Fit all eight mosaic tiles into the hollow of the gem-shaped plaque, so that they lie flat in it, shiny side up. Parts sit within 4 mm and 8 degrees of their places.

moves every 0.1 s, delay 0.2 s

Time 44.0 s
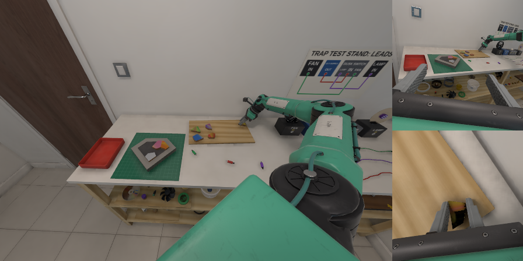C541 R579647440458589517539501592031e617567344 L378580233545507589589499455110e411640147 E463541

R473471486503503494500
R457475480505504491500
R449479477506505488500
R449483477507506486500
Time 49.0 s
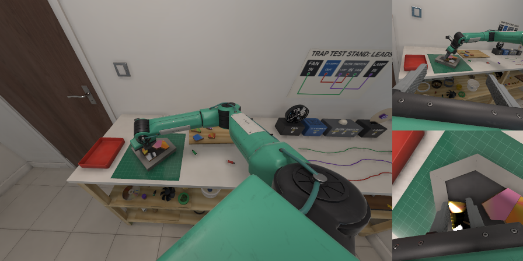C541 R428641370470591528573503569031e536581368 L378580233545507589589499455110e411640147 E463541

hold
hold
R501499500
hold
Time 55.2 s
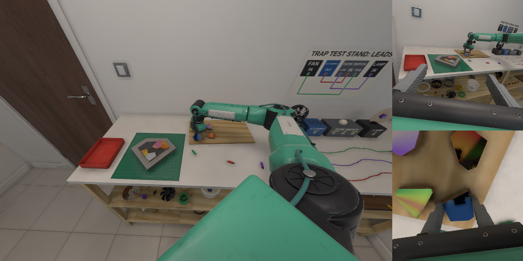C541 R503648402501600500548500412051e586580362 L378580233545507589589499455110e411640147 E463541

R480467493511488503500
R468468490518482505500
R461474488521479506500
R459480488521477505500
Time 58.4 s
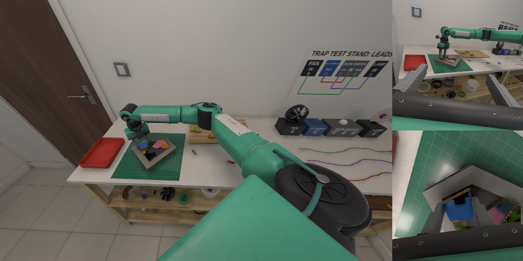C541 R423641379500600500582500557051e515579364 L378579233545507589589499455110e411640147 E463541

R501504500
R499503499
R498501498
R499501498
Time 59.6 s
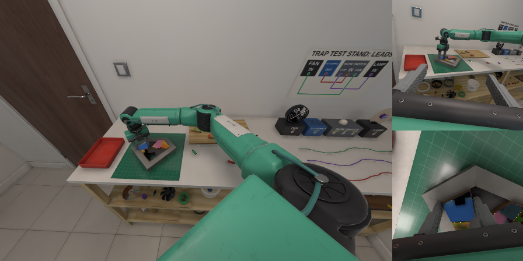C541 R423645378500600500582500557058e515581363 L378579233545507589589499455110e411640147 E463541

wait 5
R502499500
R503499500
hold
hold
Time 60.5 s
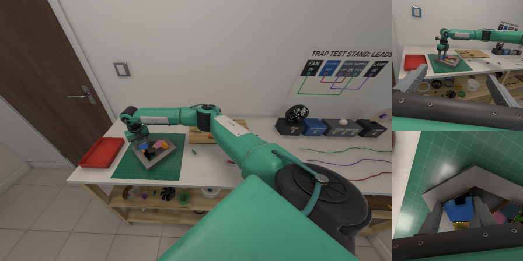C541 R423644378500600500582500557058e514581363 L378579233545507589589499455110e411640147 E463541

hold
R501491499
R502483500
R508477503501499501500
R518475508503497503500
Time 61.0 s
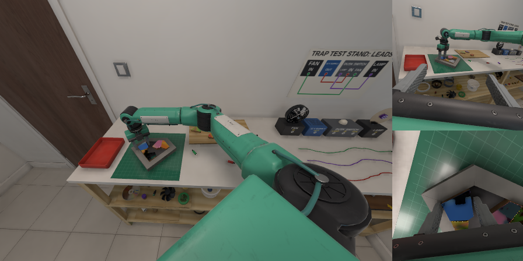C541 R423643378500600500582500557058e515580363 L378579233545507589589499455110e411640147 E463541

R533476516508495508500
R546480523514492512500
R553484526518490512500
R553486526520490511514e575492503
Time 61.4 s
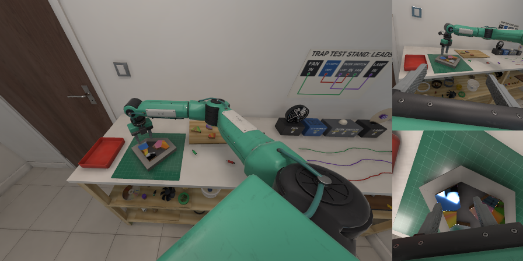C541 R431633382494600507579501561058e527576368 L378580233545507589589499455110e412640147 E463541

R553490526517489505500e565491498
R555494527513488499500e557492494
R557497528510487494500e549492492
R559497529507487491500e543489491
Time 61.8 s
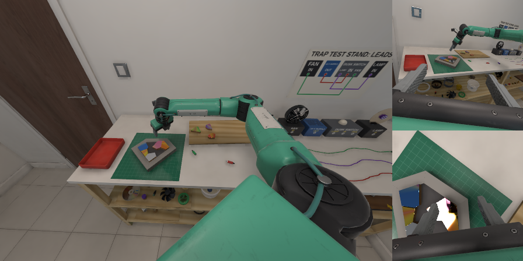C541 R453628394476592531569493572072e559573370 L378580233545507589589499455110e411640147 E463541

R559499528506488489500
R558500528504488489500
R557503528498488488500
R556506528492488487500
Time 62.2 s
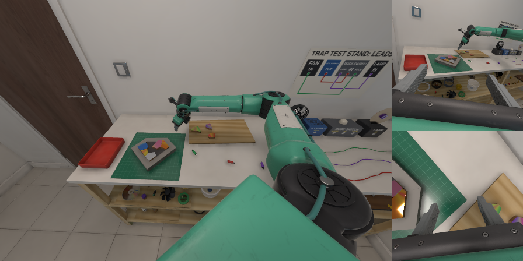C541 R479626407481590538551476582072e580568366 L378579233545507589589499455110e411639147 E463541

R554509527485489487500
R551511525481490489500
R547513523481491492500
R542515519484492495500e491500504
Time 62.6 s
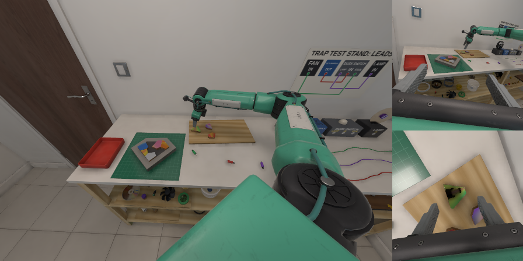C541 R503629420492597525531479593072e589566362 L378579233545507589589499455110e411639147 E463541

R530517513491494497500e493501503
R518516508496497498500e495505501
R508510503499499499500
hold
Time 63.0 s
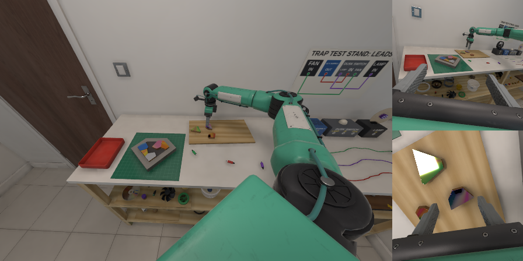C541 R521637429499600501518499598072e587567363 L378579233545507589589499455110e411640147 E463541

hold
hold
hold
R500499499
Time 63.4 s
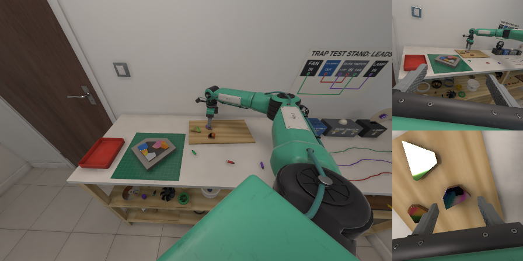C541 R523640430500600500517500599072e586568363 L378580233545507589589499455110e411640147 E463541

R499499499
hold
hold
hold
R500504498
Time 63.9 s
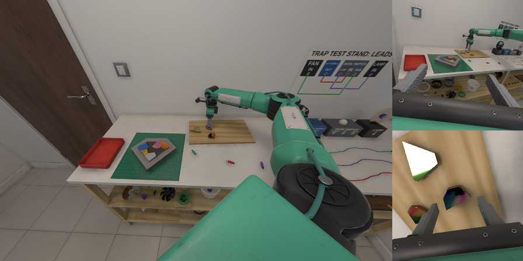C541 R523640430500600500517500599072e586568363 L378580233545507589589499455110e411640147 E463541

R500510497
R500513498
R501512498
R501509498
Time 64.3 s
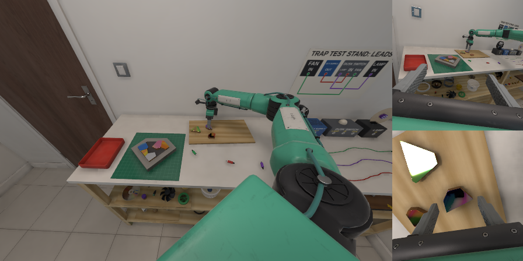C541 R523643430500600500517500599072e586569363 L378580233545507589589499455110e411640147 E463541

R501505499
R500502499
R500500499
hold
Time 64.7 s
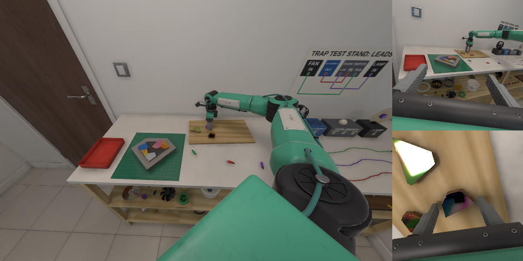C541 R523647430500600500517500599072e586571363 L378580233545507589589499455110e411640147 E463541

R501499499500500500476
hold
hold
R500499499
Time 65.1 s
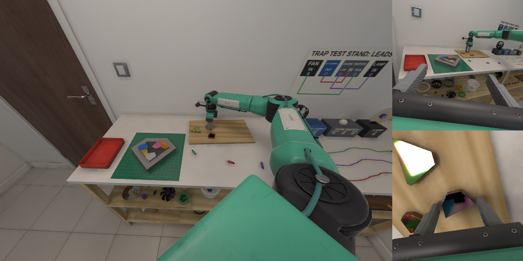C541 R523647430500600500517500599059e586571363 L378580233545507589589499455110e411640147 E463541

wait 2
R498486497501501500500
R494473494503503501500
R483467485510506503500
R472469476516509504500
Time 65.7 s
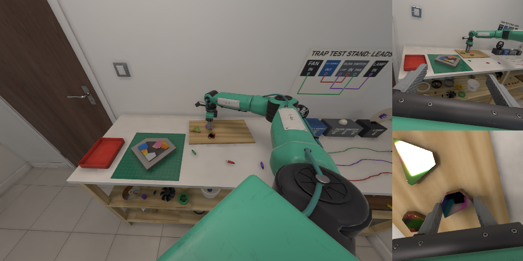C541 R522645429500600500518500598058e586570363 L378580233545507589589499455110e411640147 E463541

R466474472519510507500
R464480470519511510500
R462485468515512511500
R459488466508513512500e492501504
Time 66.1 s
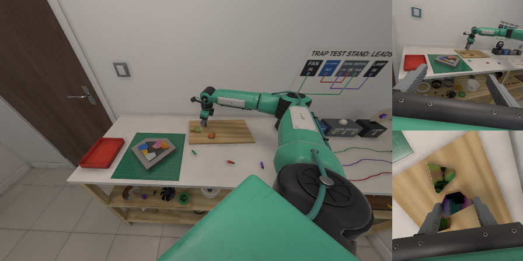C541 R512632421494597523530480593058e594566360 L378580233545507589589499455110e411640147 E463541

R457492464502514512500e482500509
R456495464497515511500
R456496464494515511500
R456498463493515510500
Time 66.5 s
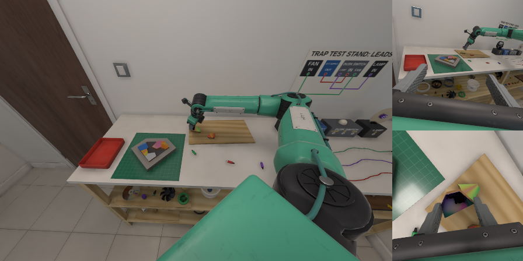C541 R493627405484591539552474581058e592566361 L378580233545507589589499455110e411640147 E463541

R457502463490515506500
R458505464485514503500
R460508466481513497500e448506512
R462510468480511492500e441505510
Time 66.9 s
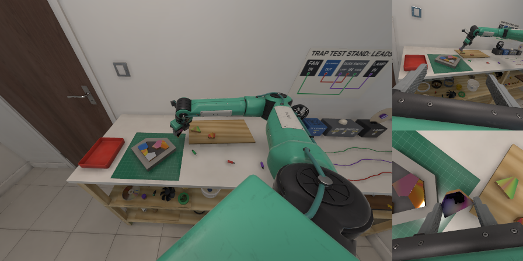C541 R474626389481593533573491568058e577570367 L378579233545507589589499455110e411640147 E463541

R465513471483509491500e443506506
R469515474486508491500e449508502
R479516481492506494500e464511499
R489516489497504498500
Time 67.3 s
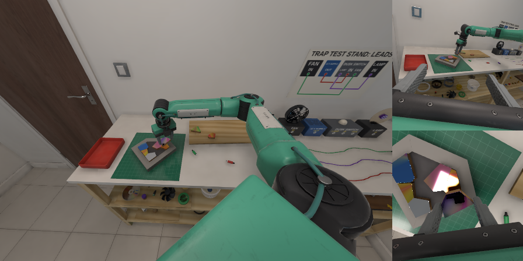C541 R457631375494599508584501555058e554573370 L378580233545507589589499455110e411640147 E463541

R496510495
R500503498500500500500
hold
R501499500
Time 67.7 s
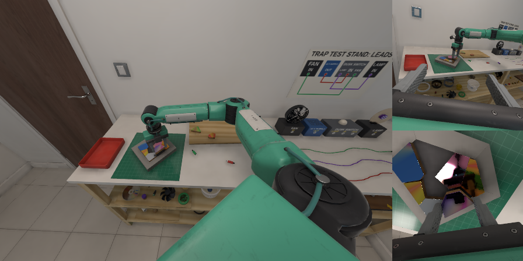C541 R450638369500600500587500549058e544577370 L378580233545507589589499455110e412640147 E463541

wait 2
R502499500
hold
R502499500
hold
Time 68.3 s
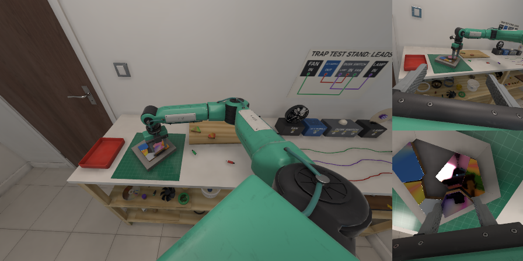C541 R450638369500600500587500549058e544577370 L378580233545507589589499455110e412640147 E463541

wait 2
R501500500
R501501500500501500500
R502502500
R502503500
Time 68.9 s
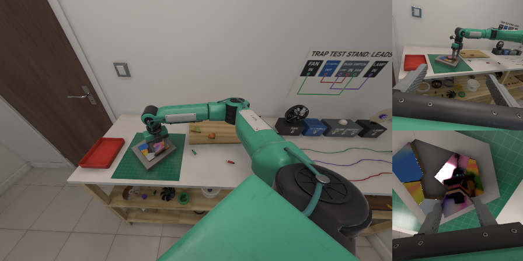C541 R451638369500600500587500549058e544577370 L378580233545507589589499455110e412640147 E463541

R501505499
R501505499
R501505500
R501505500
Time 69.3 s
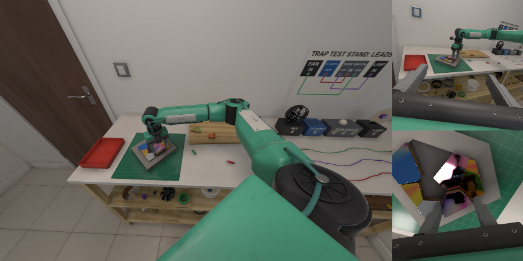C541 R451640369500600500587500549058e544578370 L378580233545507589589499455110e411640147 E463541

R501504499
R502502500
R503501500
hold
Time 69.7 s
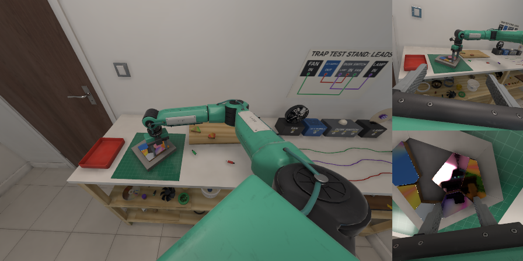C541 R451642369500600500587500549058e544579369 L378580233545507589589499455110e412640147 E463541

R501500500
hold
hold
R501500500500500500515
R501499500500500500507
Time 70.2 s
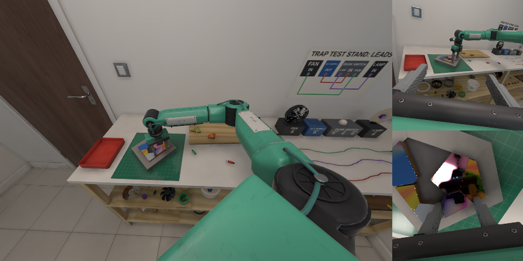C541 R451643370500600500587500549058e544579370 L378580233545507589589499455110e411640147 E463541

hold
R501499499
hold
hold
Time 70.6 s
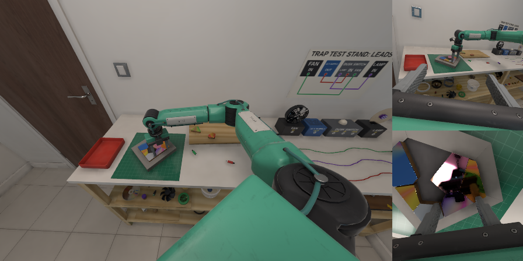C541 R451643370500600500587500549065e544579369 L378580233545507589589499455110e412640147 E463541

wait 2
R501492500
R502483500500499501500
R504477502501496502500
R509475507504492503500
R517476515509486506500
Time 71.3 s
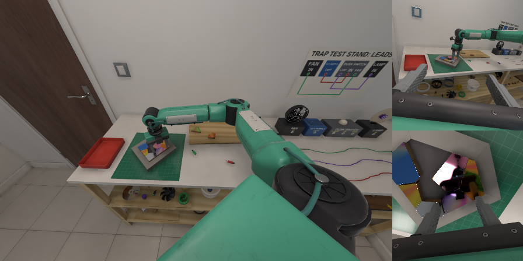C541 R451639370500600500587500549065e545577370 L378580233545507589589499455110e412640147 E463541

R524479522515481509500
R526484523519479509500
R525488522520477506508
R525491522518475501500
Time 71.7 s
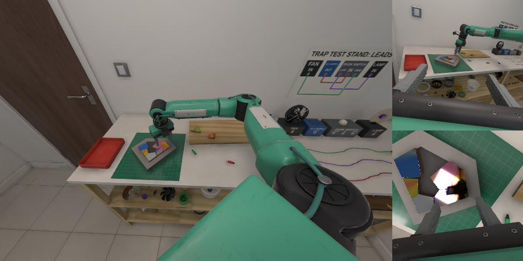C541 R458629376490599513575499566065e557572370 L378580233545507589589499455110e412640147 E463541

R525493523516474496500e530489494
R525496524512474492500
R526497524509473489500
R526499523508473487500
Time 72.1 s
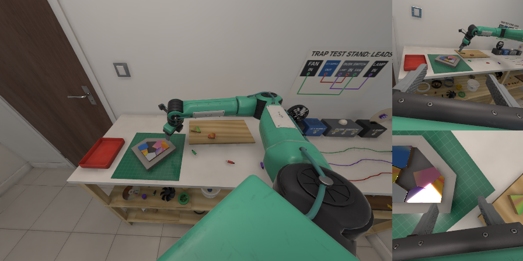C541 R468625386478592533546480587073e574569368 L378580233545507589589499455110e411640147 E463541

R526500523508473487500
R525500523508473487500
R526502523506473486500
R525505523500474485500
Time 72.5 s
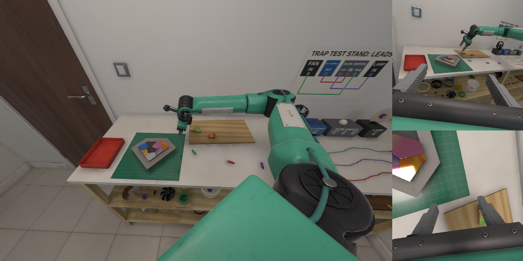C541 R479625397480591536502464593073e582565365 L378580233545507589589499455110e411640147 E463541

R525507523494475484500
R523509522489476485500
R523512521485478487500
R523515519484480489500
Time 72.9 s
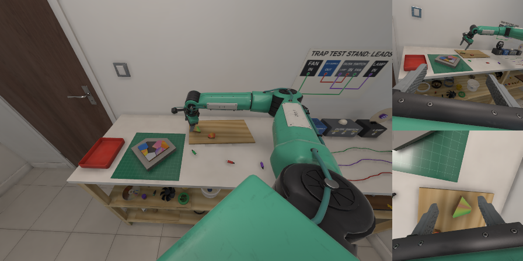C541 R490627408487595529457468584073e586564364 L378580233545507589589499455110e411640147 E463541

R520517517485482492500e480502507
R514519512490487495500
R508517506496491498500
R504511502
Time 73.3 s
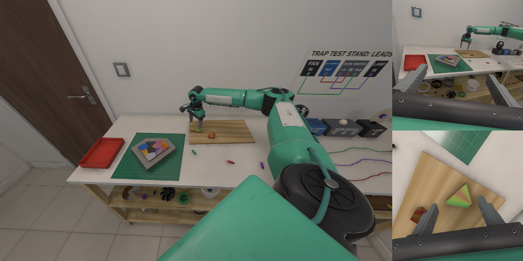C541 R500634417498600504429496570073e579564366 L378580233545507589589499455110e411640147 E463541

hold
hold
hold
R501499499
